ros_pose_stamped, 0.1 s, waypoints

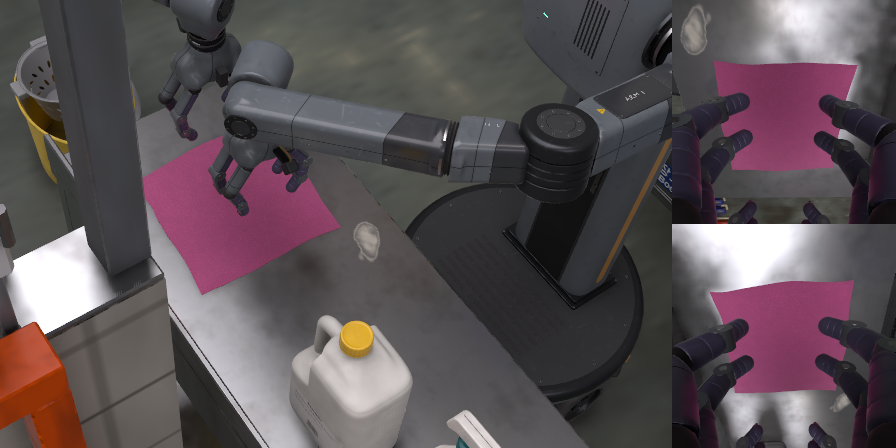R 655 -277 995, 0 0 -100, -100 5 0, 71, tips 22 -45 176, 22 45 176, -22 45 176, -22 -45 176. L 665 -104 994, 0 1 -100, 100 -4 0, 71, tips 22 45 176, 22 -45 176, -22 -45 176, -22 45 176. Camera 1271 787 2453, -37 -43 -82, -82 58 7
right_pose: {position: {x: 0.6553, y: -0.2770, z: 0.9949}, orientation: {x: -0.688, y: 0.726, z: 0.002, w: 0.000}}
right_gripper: {position: 0.0709}
right_thumb: {thumb_x: 0.0221, thumb_y: -0.0450, thumb_z: 0.1759}
right_index: {index_x: 0.0221, index_y: 0.0451, index_z: 0.1756}
right_middle: {middle_x: -0.0221, middle_y: 0.0448, middle_z: 0.1756}
right_ring: {ring_x: -0.0221, ring_y: -0.0447, ring_z: 0.1757}
left_pose: {position: {x: 0.6654, y: -0.1040, z: 0.9944}, orientation: {x: -0.722, y: -0.692, z: -0.001, w: 0.004}}
left_gripper: {position: 0.0705}
left_thumb: {thumb_x: 0.0221, thumb_y: 0.0447, thumb_z: 0.1760}
left_index: {index_x: 0.0221, index_y: -0.0450, index_z: 0.1759}
left_middle: {middle_x: -0.0221, middle_y: -0.0451, middle_z: 0.1762}
left_ring: {ring_x: -0.0221, ring_y: 0.0446, ring_z: 0.1761}

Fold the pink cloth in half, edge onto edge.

right_pose: {position: {x: 0.6563, y: -0.2768, z: 0.9826}, orientation: {x: -0.686, y: 0.728, z: -0.002, w: 0.001}}
right_gripper: {position: 0.0684}
right_thumb: {thumb_x: 0.0221, thumb_y: -0.0430, thumb_z: 0.1759}
right_index: {index_x: 0.0221, index_y: 0.0431, index_z: 0.1757}
right_middle: {middle_x: -0.0221, middle_y: 0.0428, middle_z: 0.1756}
right_ring: {ring_x: -0.0221, ring_y: -0.0427, ring_z: 0.1757}
left_pose: {position: {x: 0.6657, y: -0.1058, z: 0.9812}, orientation: {x: -0.726, y: -0.687, z: -0.003, w: 0.004}}
left_gripper: {position: 0.0674}
left_thumb: {thumb_x: 0.0222, thumb_y: 0.0428, thumb_z: 0.1760}
left_index: {index_x: 0.0221, index_y: -0.0420, index_z: 0.1760}
left_middle: {middle_x: -0.0221, middle_y: -0.0421, middle_z: 0.1762}
left_ring: {ring_x: -0.0221, ring_y: 0.0416, ring_z: 0.1761}
